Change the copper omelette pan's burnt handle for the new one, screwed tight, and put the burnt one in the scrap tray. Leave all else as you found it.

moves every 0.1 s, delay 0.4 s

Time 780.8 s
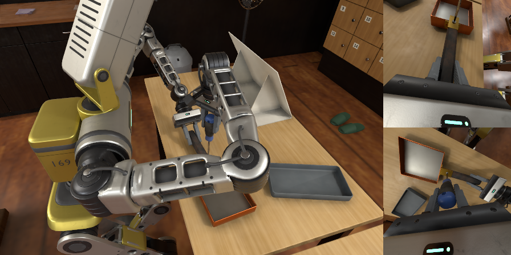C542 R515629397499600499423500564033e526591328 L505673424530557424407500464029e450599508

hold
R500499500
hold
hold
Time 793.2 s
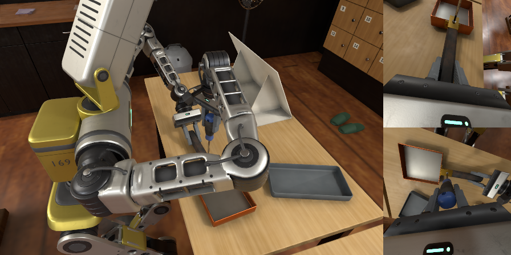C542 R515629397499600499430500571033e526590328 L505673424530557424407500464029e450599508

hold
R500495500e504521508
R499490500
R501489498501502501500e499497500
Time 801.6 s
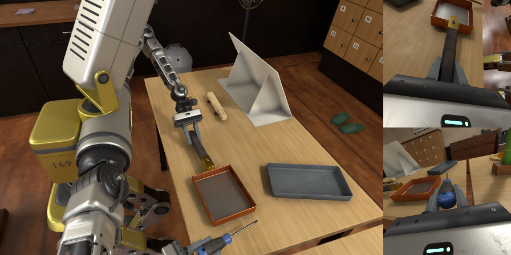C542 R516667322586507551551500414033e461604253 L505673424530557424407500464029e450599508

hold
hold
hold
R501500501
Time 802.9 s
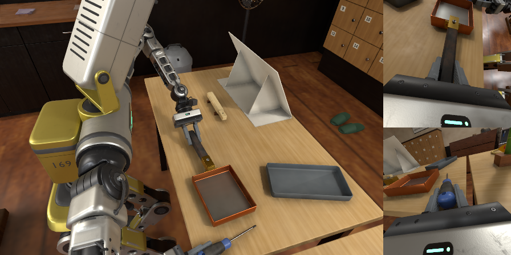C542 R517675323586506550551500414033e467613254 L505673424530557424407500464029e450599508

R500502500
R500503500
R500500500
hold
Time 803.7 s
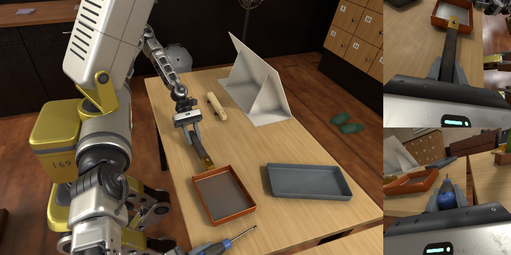C542 R518677323586505550550500414033e468615254 L505673424530557424407500464029e450599508

R500500500500500501521
hold
hold
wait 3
R500490499
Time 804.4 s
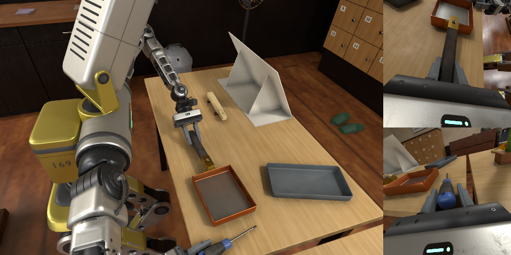C542 R518677323586506550550501414047e467614254 L505673424530557424407500464029e450599508

R501478500500500500503
R504467508500497499500
R509463517500493499494
R515467526500490500500
R521473532501488500500
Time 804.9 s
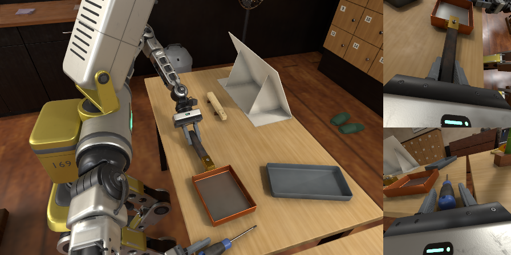C542 R518674323586507550550501414055e467613254 L505673424530557424407500464029e450599508

R522478536502487500500
R520480539502486500496
R517481542502485500500
R514482544501485501500
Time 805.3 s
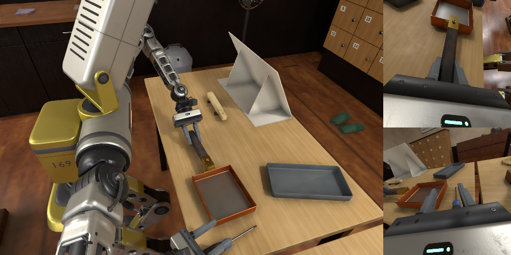C542 R523659332580506560560500420051e461604253 L505673424530557424407500464029e450599508

R510482544500484502500
R506481544499483503496
R501481543497483504500
R497481540496485505500
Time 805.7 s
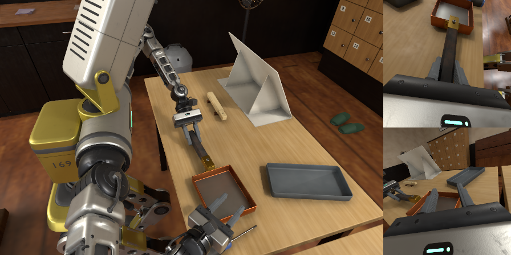C542 R531651349566504575575503434047e466608253 L505673424530557424407500464029e450599508

R495486530496489504500
R494491520497492504500e517499507
R494494515497494503500e517489506
R494495515497494503503e519484507 Le499501500
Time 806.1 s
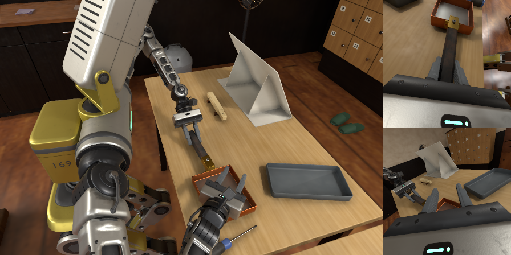C542 R533643367545510589589505454043e476616256 L505673424530557424407500464029e450599508

R493497515496494504497e521482508
R491499514495493505500e521476510 Le497502500
R489501515493493506500e522471512
R487503516492493506500
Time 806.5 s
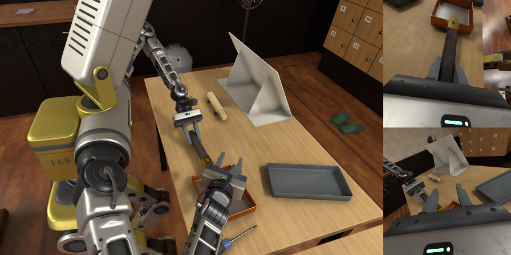C542 R531638376533516593593508465044e484616260 L505673424530557424407500464029e451598508

R486505517490493508500
R487507517487493509497
R489508516485493509507e519460531
R490509514485494508500
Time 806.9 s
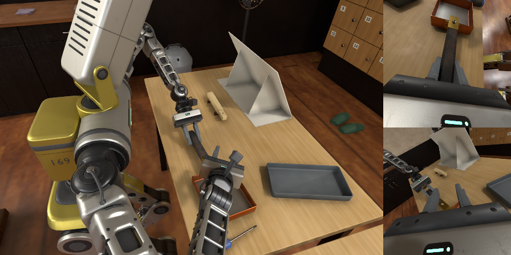C542 R526638383521526594596514474040e493606264 L505673424530557424407500464029e450599509

R490507514484494509500
R492507514483496508500
R495510511483499508500
R496509509483500507497
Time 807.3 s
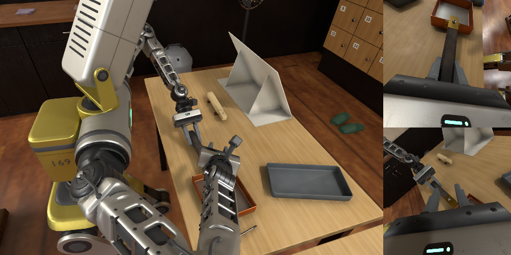C542 R521643390508544589596522481037e503590274 L505674424530557423407500464029e450599508

R496510508483500506507e501469542
R496510508483501505500
R497510507483502504500
R497511505483502503500
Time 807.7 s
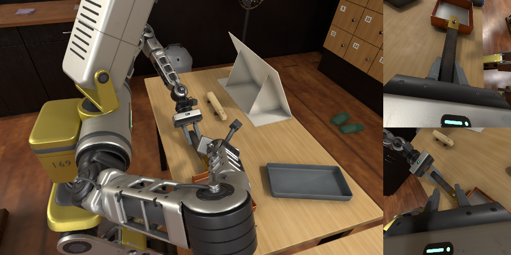C542 R518646395497566575594528479036e509574291 L505673424530557424407500464029e450599508

R498511503483503503500
R498510502483504502503
R498510502483504501500
R498510501482504500494
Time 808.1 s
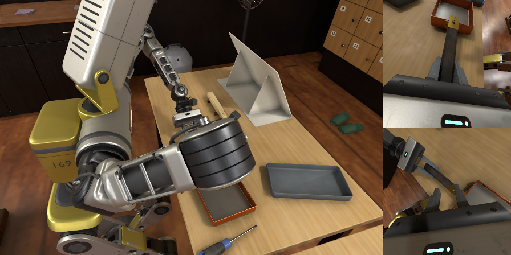C542 R517650398493582556591529470034e509562310 L505673424530557424407500464029e450599508

R499510499482504499500
R499510498483505498500
R500509497484505497500
R500508496485505497500
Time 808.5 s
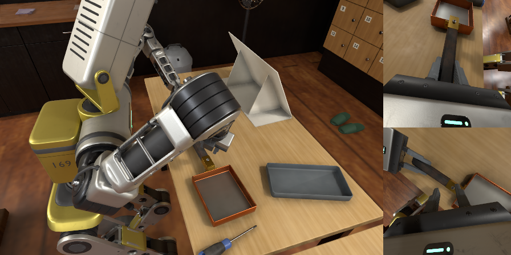C542 R516655399493594534588522458037e505555327 L505673424530557424407500464029e450599508

R500506497488504497500e493503521
R500504498492502498500
R500502499497501499500
hold
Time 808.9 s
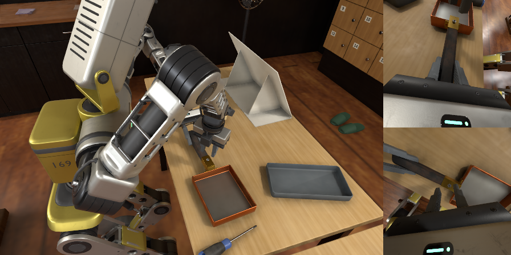C542 R516659398497600509585507448031e499552345 L505673424530557424407500464029e450599508

hold
R500503499500500500497
R500505499500500500494e506504499
R500509500
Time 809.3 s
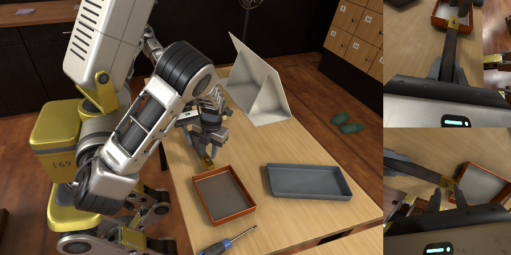C542 R516660397500600500583500445031e497553351 L505673424530557424407500464029e450599508

R500510500500500500497e509507500
R500511500
R500511499
R500509499e507507499
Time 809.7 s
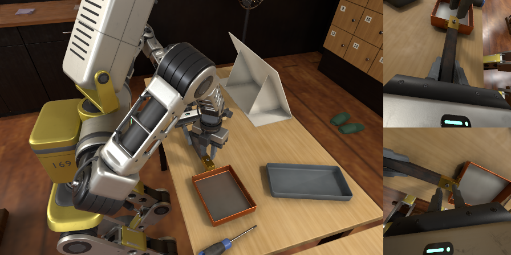C542 R515662397500600500583500445025e498554351 L505673424530557424407500464029e450599508

R500505500
hold
R500501501500500500503
R500500500501500500503
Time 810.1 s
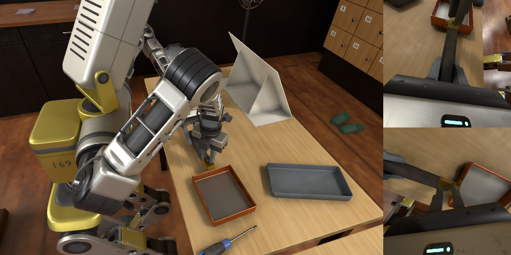C542 R515667397500600499583500445022e501557352 L505673424530557424407500464029e450599508

R500500500501500500496
R500500500500500500500
R500500500
hold
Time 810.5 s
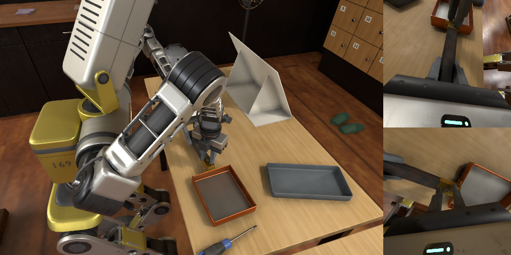C542 R515668397500600500583500445025e502558352 L505673424530557424407500464029e450599508

hold
R500500500500500500494
hold
R500500500500500500495
hold
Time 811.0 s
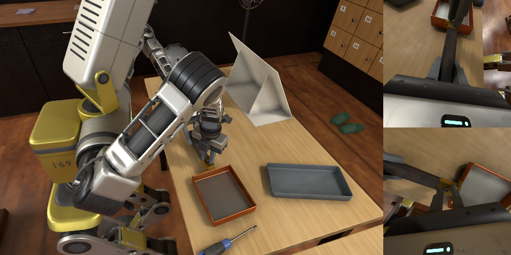C542 R516668397499600500583500445020e502558351 L505673424530557424407500464029e450599508

R501500500500500500497
hold
hold
hold
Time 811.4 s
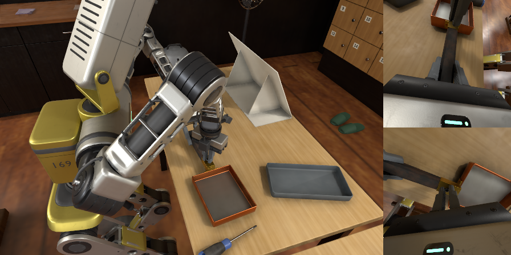C542 R515668397499600500583500445010e502558351 L505673424530557424407500464029e450599508

R500500500
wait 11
R500500500500496500500
R500500500500490500500
R500500500500486500500
R500500500500485500500
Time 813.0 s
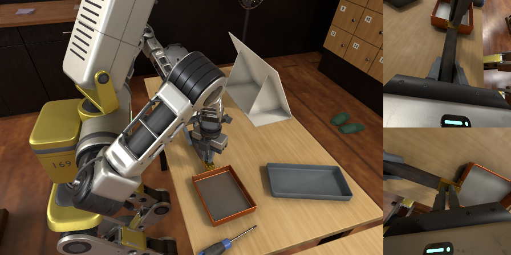C542 R515668397499600500583501445010e502558351 L505673424530557424407500464029e450599508

R500500500500485500500
R500500500500484500500
R500500500500484500500
R500500500500485500500
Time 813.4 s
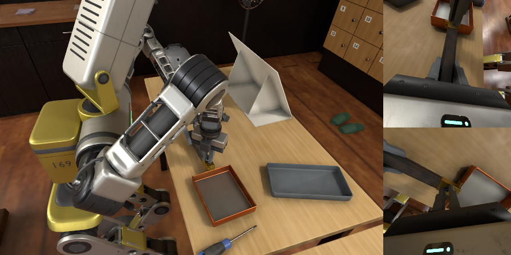C542 R515668397499600500591500458010e504559350 L505673424530557424407500464029e450599508

R500500500500485500500
R500500500500485500500
R500500500500485500500
R500500500500484500500
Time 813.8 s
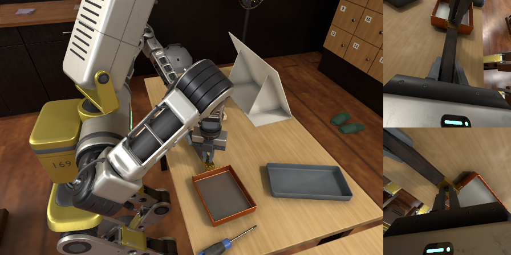C542 R515668397500600500598500481010e506561348 L505673424530557424407500464029e450599508

R500500500501485500500
R500500500501485500500
R500500500500485500500
R500500500500484500500
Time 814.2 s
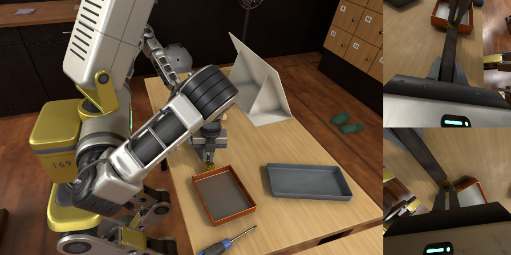C542 R516668397500600499600500503010e508562346 L505673424530557424407500464029e450599508

R500500500500484500500
R500500500500485500500
R500500500500489500500
R500500500500494500500
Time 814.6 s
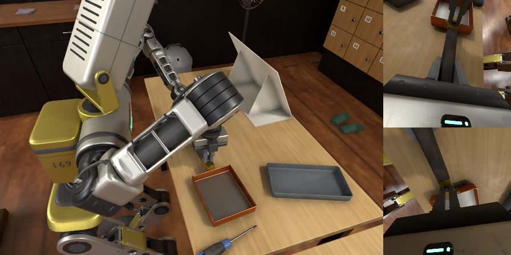C542 R516668397500600500596500526010e510564344 L505673424530557424407500464029e450599508

hold
hold
R500500500500498500500
R500500500500484500500
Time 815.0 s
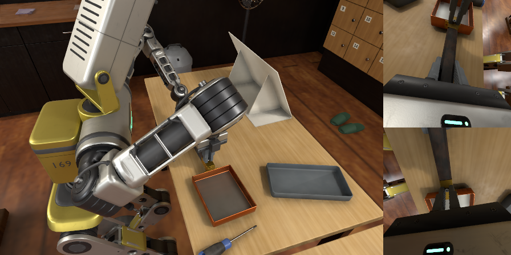C542 R516668397500600500590500544010e512566342 L505673424530557424407500464029e450599508

R500500500500468500500
R500500500500461500500
R500500500500460500500
R500500500500460501500
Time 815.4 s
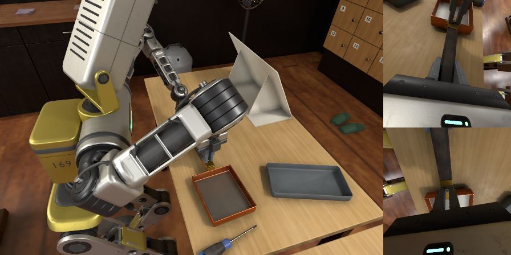C542 R516668397500600500587500549010e512566342 L505673424530557424407500464029e450599508

R500500500500460501500
R500500500500460500500
R500500500500460500500
R500500500500459500500
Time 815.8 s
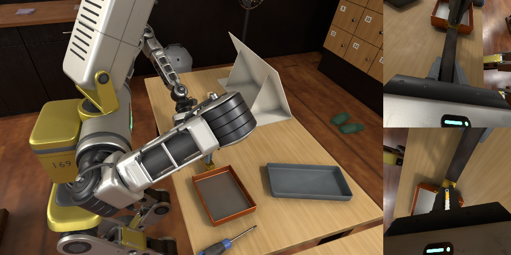C542 R516667397500600500547500588010e516570339 L505673424530557424407500464029e450599508

R500500500500459500500
R500500500500460500500
R500500500500460500500
R500500500500460500500
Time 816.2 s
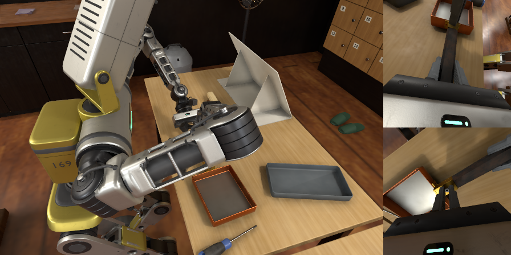C542 R516667397500600500488500599010e520576335 L505673424530557424407500464029e450599508

R500500500500460501500
R500500500500462501500
R500500500500476500500
hold
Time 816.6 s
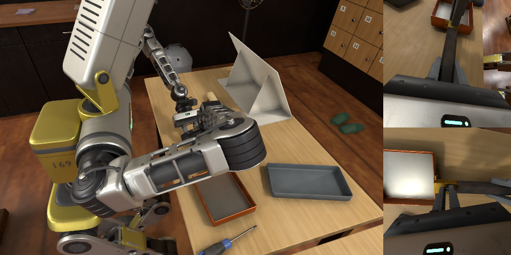C542 R516667397500600500434500575010e522581333 L505673424530557424407500464029e450599508

hold
R500500500500500500500
hold
R500499500
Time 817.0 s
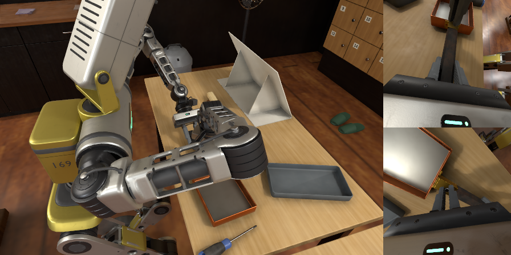C542 R516667397500600500408500540010e524584331 L505673424530557424407500464029e450599508

hold
R500498500
R500500500
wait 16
R500500500500500500508
hold
hold
hold
hold
